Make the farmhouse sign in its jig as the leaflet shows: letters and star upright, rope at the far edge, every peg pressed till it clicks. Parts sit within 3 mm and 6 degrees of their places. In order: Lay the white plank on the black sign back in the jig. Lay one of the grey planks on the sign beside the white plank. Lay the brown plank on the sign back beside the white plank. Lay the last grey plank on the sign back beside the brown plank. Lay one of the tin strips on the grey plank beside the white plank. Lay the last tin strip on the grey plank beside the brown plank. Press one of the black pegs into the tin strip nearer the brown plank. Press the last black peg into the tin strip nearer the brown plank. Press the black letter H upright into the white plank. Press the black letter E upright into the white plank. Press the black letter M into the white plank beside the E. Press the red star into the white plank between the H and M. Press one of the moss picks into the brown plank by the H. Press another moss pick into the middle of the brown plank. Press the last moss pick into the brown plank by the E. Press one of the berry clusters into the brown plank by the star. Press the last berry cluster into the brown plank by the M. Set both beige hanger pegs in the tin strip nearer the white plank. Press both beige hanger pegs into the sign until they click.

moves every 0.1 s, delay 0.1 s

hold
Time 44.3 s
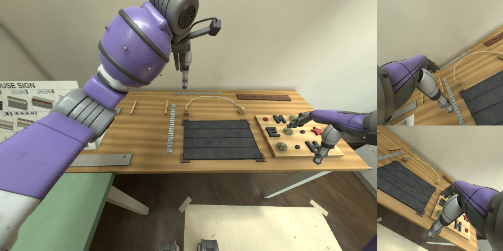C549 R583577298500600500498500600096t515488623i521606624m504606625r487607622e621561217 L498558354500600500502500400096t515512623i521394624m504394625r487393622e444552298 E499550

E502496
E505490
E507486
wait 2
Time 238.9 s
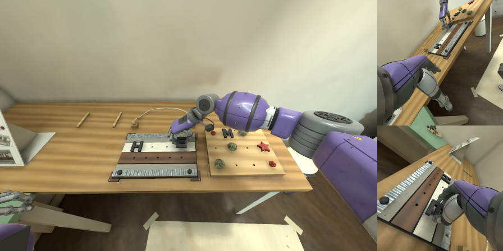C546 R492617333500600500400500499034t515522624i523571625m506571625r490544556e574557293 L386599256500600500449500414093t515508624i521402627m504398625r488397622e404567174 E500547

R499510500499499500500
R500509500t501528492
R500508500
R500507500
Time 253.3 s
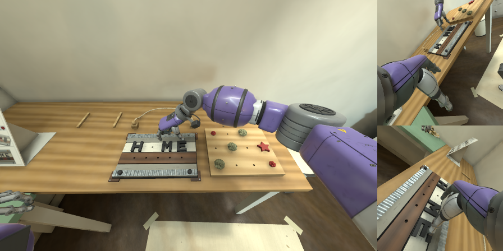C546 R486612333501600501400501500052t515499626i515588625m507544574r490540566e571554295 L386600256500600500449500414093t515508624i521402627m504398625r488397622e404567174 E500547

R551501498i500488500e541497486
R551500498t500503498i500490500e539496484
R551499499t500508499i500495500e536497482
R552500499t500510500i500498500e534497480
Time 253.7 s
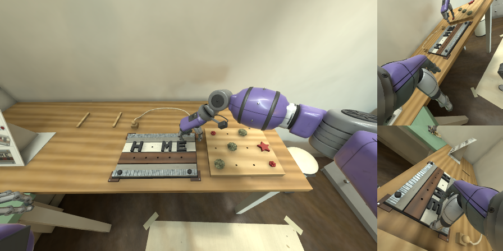C546 R508611332500600501400500500038t515507624i515576625m507544574r490540566e588553288 L386599256500600500449500414093t515508624i521402627m504398625r488397622e404567174 E500547

R552501498t500511500i500499500e532497479
R553501498t500505500i501493499e530496478
R552500498t500499500i500499500e527496478
R553500499t500502500e525496478
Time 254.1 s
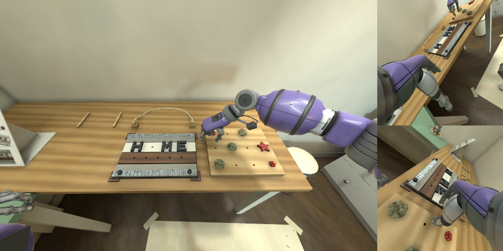C546 R530612331500600501400500500028t515515624i516572625m507544574r490540566e601552279 L386600256500600500449500414093t515508624i521402627m504398625r488397622e404567174 E500547

R551501498t500503500e521496480
R551500498e519495481
R551500498i500501500e517495482
R551500499499500500500e514496483
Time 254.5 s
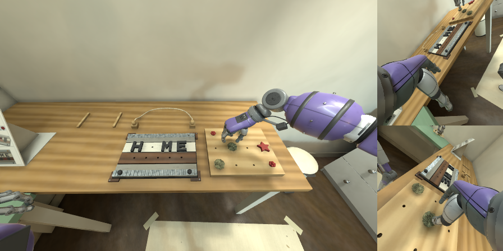C546 R552612330500600500400500500027t515518624i515575625m507544574r490540566e609550270 L386600256500600500449500414093t515508624i521402627m504398625r488397622e404567174 E500547

R553500499e512496484
R552500498e510496486
R551501498500500500500e509496488
R547501499e506497492
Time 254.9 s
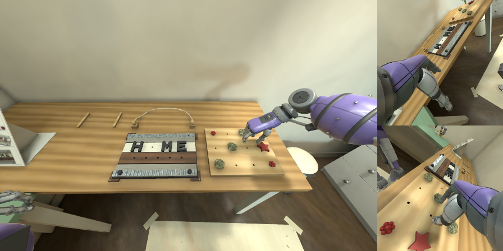C546 R574612329500600500400500500027t515518624i515575625m507544574r490540566e614548264 L386600256500600500449500414093t515508624i521402627m504398625r488397622e404567174 E500547

R542501499e504498495
R533502499
R518502499
R505501500
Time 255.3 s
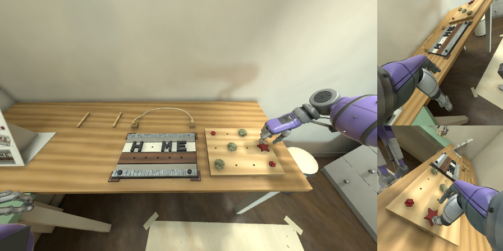C546 R588612329499600500400499500027t515518624i515575625m507544574r490540566e615547262 L386599256500600500449500414093t515508624i521402627m504398625r488397622e404567174 E500547

hold
hold
R499510500
R499519501
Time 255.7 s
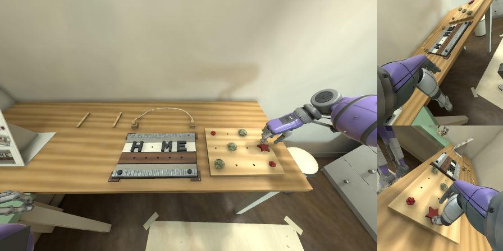C546 R588614329500600500400500500027t515518624i515575625m507544574r490540566e615548262 L386600256500600500449500414093t515508624i521402627m504398625r488397622e404567174 E500547

R499521501
R499516501500499499500
R499513500
R500511499500500500500
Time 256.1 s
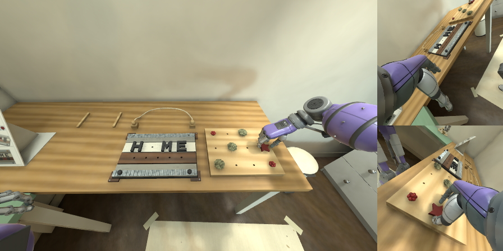C546 R588621329501600500400501499027t515518624i515575625m507544574r490540566e613551264 L386600256500600500449500414093t515508624i521402627m504398625r488397622e404567174 E500547

hold
hold
R500500501
Rt500505500i500495500
hold
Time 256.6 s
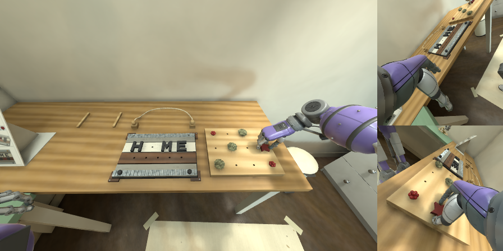C546 R588623329500600500400500499027t515518624i515575625m507544574r490540566e613552264 L386600256500600500449500414093t515508624i521402627m504398625r488397622e404567174 E500547

Rt500505500i500495500
Rt500504500i500495500
Rt500504500i500495500
Rt500504500i500495500
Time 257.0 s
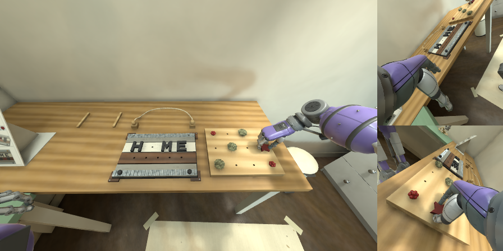C546 R588623329500600500400500499017t515524625i515568626m507544574r490540566e613552264 L386600256500600500449500414093t515508624i521402627m504398625r488397622e404567174 E500547

Rt500505500
Rt500507498i501492498m500500499
Rt501513496i502486496m500500497r500500497
Rt501515496i502484495
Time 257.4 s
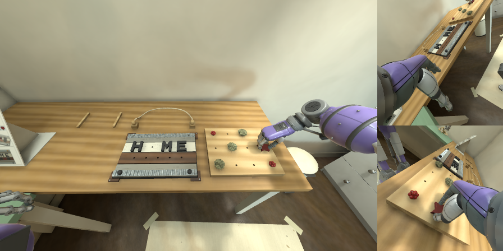C546 R588623329500600500400500499013t516527624i515566625m507544573r490540565e613552264 L386600256500600500449500414093t515508624i521402627m504398625r488397622e404567174 E500547

Rt501513497i502487496m500500497r500500497
Rm500500497r500500497
Rm500500497
Rm500500497r500500497
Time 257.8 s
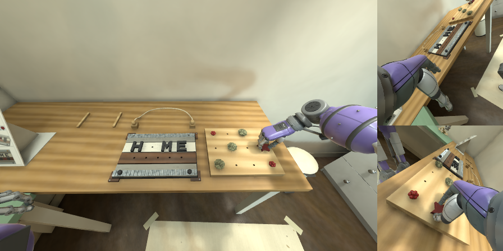C546 R588623329500600500400500499013t516527624i516565625m507544568r490540561e613552264 L386600256500600500449500414093t515508624i521402627m504398625r488397622e404567174 E500547

hold
Rm500500497r500501497
hold
R500497500m500500497r500501498
R500491500
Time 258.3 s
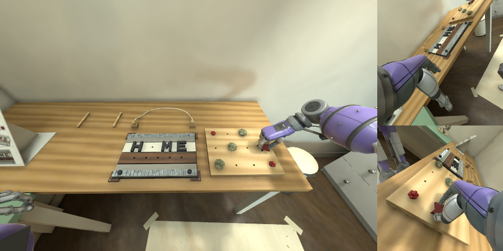C546 R588623329500600500400500499013t516527624i516565625m507544565r490541557e613552264 L386600256500600500449500414093t515508624i521402627m504398625r488397622e404567174 E500547

R499485500m500501498r499501499
R499483500
R494481500
R485480500
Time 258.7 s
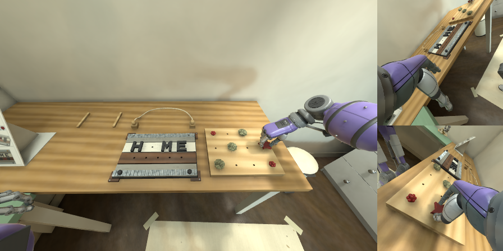C546 R587616329500600500400500499014t516527624i516565625m507545563r489542556e614549263 L386600256500600500449500414093t515508624i521402627m504398625r488397622e404567174 E500547

R473484500e502492501
R461492500e498495505
R450497501
R445499501
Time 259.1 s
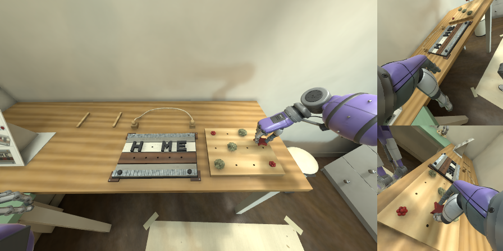C546 R574611329501600500400501499014t516527624i516565625m507545563r489542556e613548265 L386600257500600500449500414093t515508624i521402627m504398625r488397622e404567174 E500547

R444500501
R445500501
R445500500e485503519
R445500500e483502521
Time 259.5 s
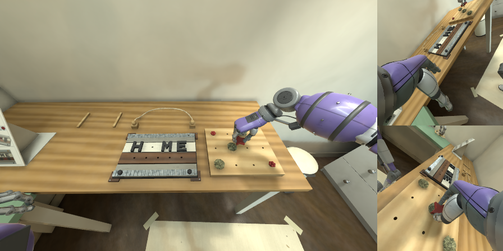C546 R550611330501600499400501499014t516527624i516565625m507545563r489542556e608550272 L386600257500600500449500414093t515508624i521402627m504398625r488397622e404568174 E500547

R445499501t501515496i501486496r500501500e479503522
R445500501t501513497i501488497e476505522
R445500501t502515496i502486496e473504523
R445500500t501513497i502488497
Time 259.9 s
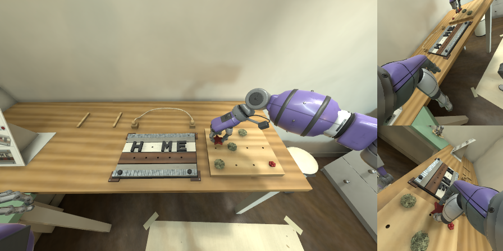C546 R527611330501600499400501499014t516527624i515565625m507545563r489543556e598552282 L386600256500600500449500414093t515508624i521402627m504398625r488397622e404567174 E500547

R445499501t501514496i502486496
R444500501t501513497i501487497
R444500501e462502521
R445500500t501516496i502484495e461499519
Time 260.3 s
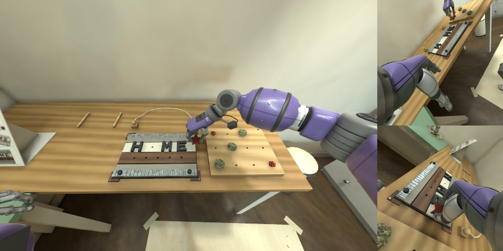C546 R503611331500600499400500499013t516527624i515566626m507545563r489543556e582553291 L386600256500600500449500414093t515508624i521402627m504398625r488397622e404567174 E500547

R446500500t501518495i503481494
R444499501t502521493i504479492
R447500501t502524492i504476491
R448500501t502527491i504474490
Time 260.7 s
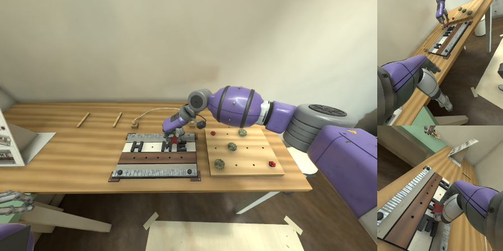C546 R479611331501600499400500499013t516527624i515565625m507545563r489543556e563554297 L386600256500600500449500414093t515508624i521402627m504398625r488397622e404567174 E500547

R454501500t503528490i505473489e458499506
R462503500e465498503
R472506500
R484509501
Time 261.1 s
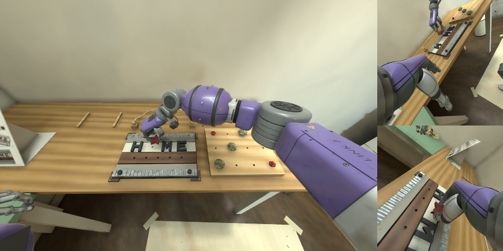C546 R461612331501600499400501499012t516528624i515565625m507545563r489543556e547554299 L386600256500600500449500414093t515508624i521402627m504398625r488397622e404567174 E500547

R493510500t502524492i504476491r500500499
R497507500t501516495i503484495m500500499
R499504500t500512497i502488497
R500503500
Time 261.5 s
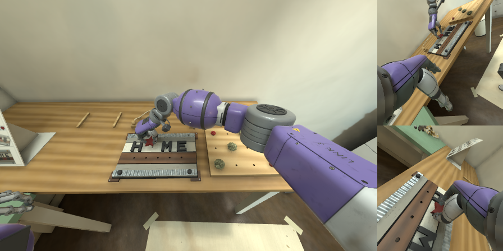C546 R458615331500600500400500499013t516527624i515565625m507545562r489543555e545556298 L386599256500600500449500414093t515508624i521402627m504398625r488397622e404567174 E500547

R500503500
R501503501i502487496m500500501
R500502500
R500501500
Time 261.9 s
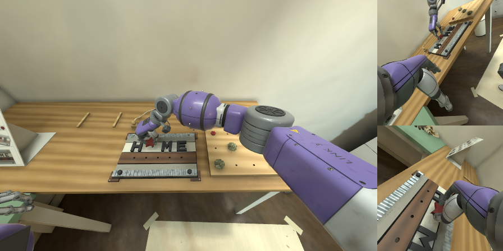C546 R458616331500600500400500499014t515527624i515565625m507545562r489543555e545557298 L386600256500600500449500414093t515508624i521402627m504398625r488397622e404567174 E500547

hold
hold
R500505499500501501500
R500509498500502501500
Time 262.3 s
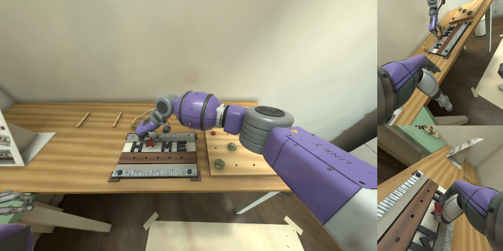C546 R458617331500600500400500500014t515526624i515565625m507545563r489543555e545557298 L386600256500600500449500414093t515508624i521402627m504398625r488397622e404567174 E500547

R500510499
R500509500
R500508500
R500507500
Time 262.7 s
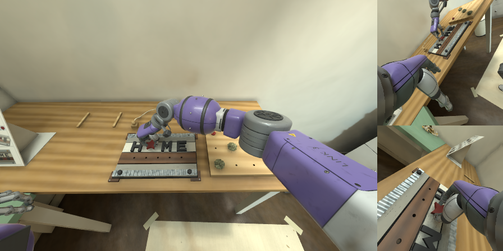C546 R458621331499600500400499501014t515526624i515565625m507545563r489543555e545559297 L386600256500600500449500414093t515508624i521402627m504398625r488397622e404567174 E500547

R500508500
R500508500
R500508500
R500507500
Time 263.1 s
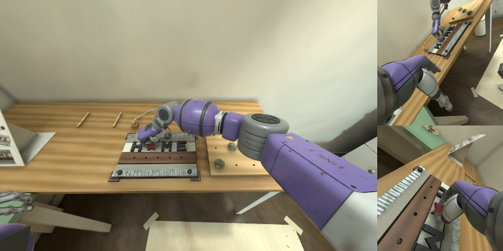C546 R458624331499600500400499501014t515527624i515565625m507545563r489543555e544561296 L386600256500600500449500414093t515508624i521402627m504398625r488397622e404567174 E500547

R500506500t502515496i502487496
R501506500500500500500t502518495i502484495
Rt503521494i503481494
Rt503524492i503479492
R501505499t503528490i504475490
R501503499t504528490i505474490
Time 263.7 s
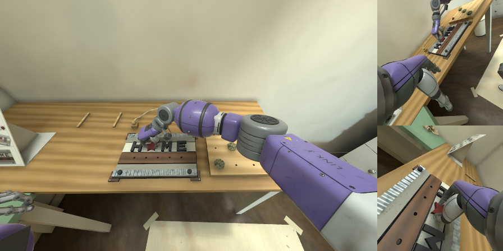C546 R458624331499600500400499501013t515527624i515564625m507545563r489543555e543561296 L386600256500600500449500414093t515508624i521402627m504398625r488397622e404567174 E500547

R501501500t503521493i504480493
Rt500507499i498492498
R499501497t502499500i490501499
Rt502498500i496502499
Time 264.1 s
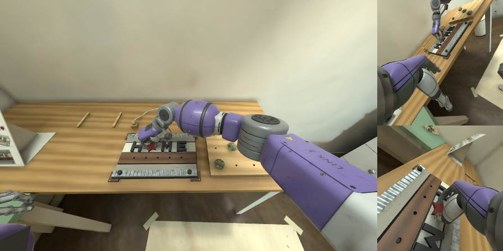C546 R458624331499600500400499501014t513526624i518565626m507545563r489543555e544561296 L386599256500600500449500414093t515508624i521402627m504398625r488397622e404567174 E500547

R500501500t501498500i498502500
Rt501498500i499502500
Rt501495500i500504500m500499502r500499502
Rt501495500i500505500m500499506r500499505
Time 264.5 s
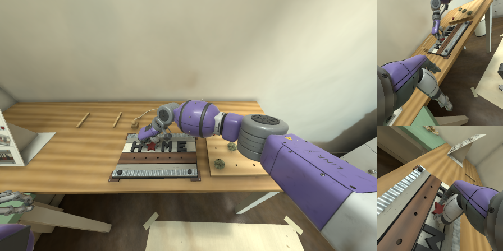C546 R458624331499600500400499501017t514524624i515568625m507545563r489543555e544561296 L386599256500600500449500414093t515508624i521402627m504398625r488397622e404567174 E500547

Rt501495500
Rm499500506r500499505
R500499500m499500506r501499505
R500491500t500498501r501499505
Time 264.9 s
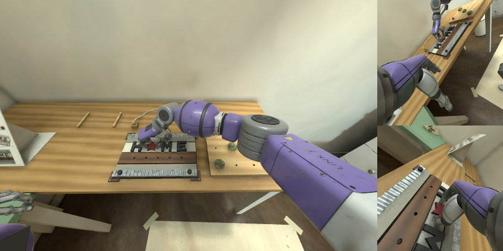C546 R458624331499600500400499501023t515520624i515572625m506544570r489542561e544561296 L386599256500600500449500414093t515508624i521402627m504398625r488397622e404567174 E500547

R500480500t500501500i500498500r500499504
R500471500t500508499i501493499m501500500r500499501e507482507
R500469500t500503500i500499500m500500501r500499501e506481507
R500480500i500502500e504488504
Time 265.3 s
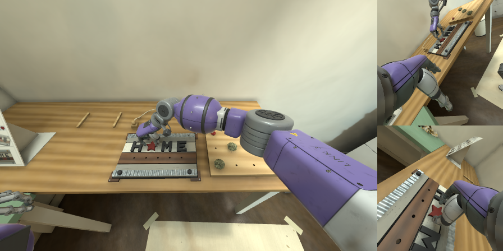C546 R458615331499600500400499501018t515523624i515569625m506543573r490540566e546555298 L386599256500600500449500414093t515508624i521402627m504398625r488397622e404567174 E500547

hold
R500500500t500499500
hold
hold
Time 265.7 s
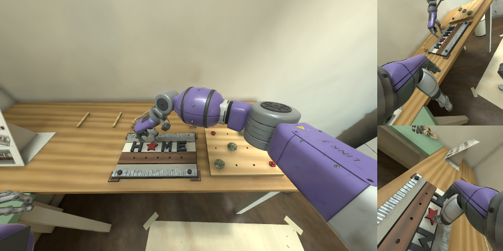C546 R458612331499600500400499501021t515522624i515572625m506543574r490540566e547554299 L386599256500600500449500414093t515508624i521402627m504398625r488397622e404567174 E500547

Rt500496501i500505501m500500504
Rt500486502i501512502m499504521
Rt500478501i503524501m498525542
Rt500475499i507526498m498548543
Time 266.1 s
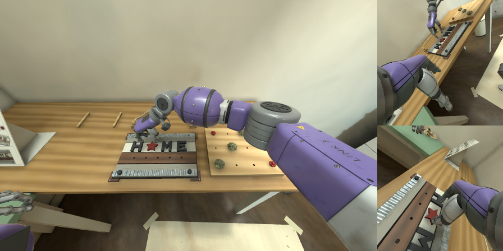C546 R458612331499600500400499501045t515508626i517587627m505548599r490540566e547554299 L386599256500600500449500414093t515508624i521402627m504398625r488397622e404567174 E500547

Rt500479497m500556526
Ri505509498m502534508
Rm502518500
hold
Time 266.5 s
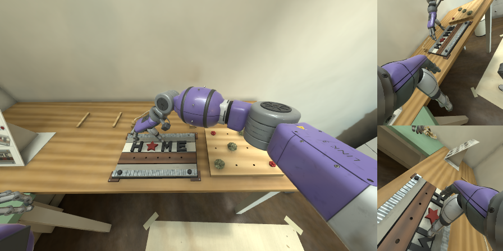C546 R458612331499600500400499501096t515488623i523606624m506602625r490540566e547554299 L386599256500600500449500414093t515508624i521402627m504398625r488397622e404567174 E500547

R502500499t500502501i500494501m501497500
R512499496t500508501i500489501m500488500
R525499493t500511501i500488500m500488500
R538499490t500513501i500489500m500488500
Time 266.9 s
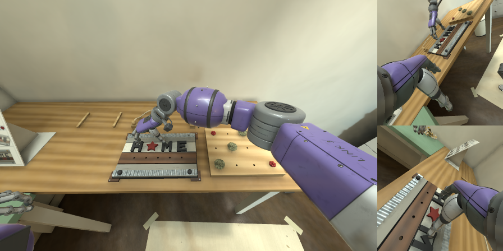C546 R463612329499600500400499501086t515494624i524595625m506594625r490540566e553554299 L386599256500600500449500414093t515508624i521402627m504398625r488397622e404567174 E500547

R544500488i500488500m500488500
R548500486i500494500m500494500e549497491
R549500485t500503498i500495500m500495500e548495488
R550500486499499499500t500508499i500497500m500497500e547496484
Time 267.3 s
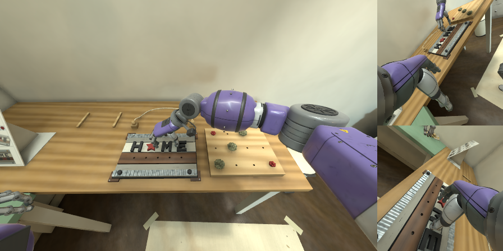C546 R483611324499600501400499501065t515504625i523584625m506584625r490540566e574553295 L386600256500600500449500414093t515508624i521402627m504398625r488397622e404567174 E500547

R549500486t500502500e544497481
R549500486t500511500i500492500m500492499r500501498e544496479
R548500486t500504500i500499500m500499500r500501500e541496476
R549501486t500509500i500497500m500497500r500500499e539495474
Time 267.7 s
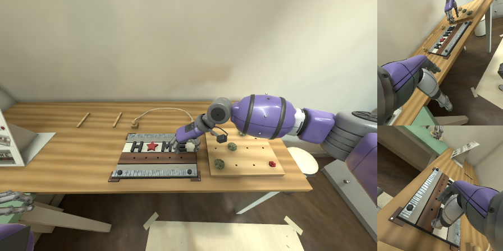C546 R503612317499600500400499500050t515514625i523578625m506578625r490541565e592552286 L386600256500600500449500414093t515508624i521402627m504398625r488397622e404567174 E500547

R550500486t500499500i500503500m500503501r500500501
R548501486t500498500
R546500487500499499500m500503500
R540501488
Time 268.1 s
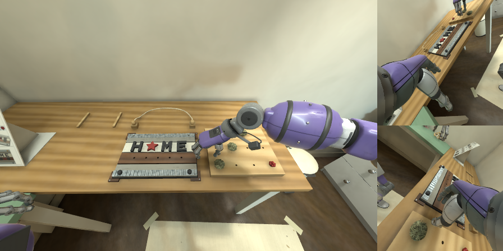C546 R524612311500600501400500500053t515513624i523581625m506581626r490540566e607550272 L386600256500600500449500414093t515508624i521402627m504398625r488397622e404567174 E500547

R531501491
R517500495
R507500498
R500500500
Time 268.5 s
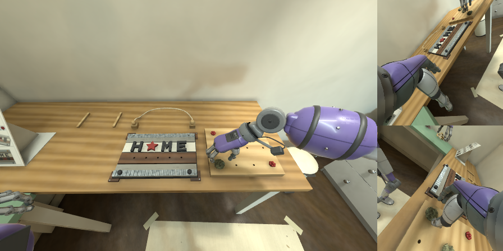C546 R533612309500600501400500500054t515513624i523581625m506582625r490541566e612548266 L386600256500600500449500414093t515508624i521402627m504398625r488397622e404567174 E500547

hold
R500502501
R500510501
R499519501499500500500
